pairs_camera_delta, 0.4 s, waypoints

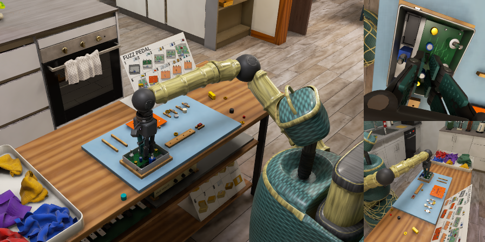R -141 114 1608, 0 83 56, -71 -40 59, 11. Base. Camera 1080, 0 -83 -57

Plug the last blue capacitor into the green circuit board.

position x=+7 y=+6 z=+10 grip=-11 | base forward=+0 left=+0 turn_left=+0.0
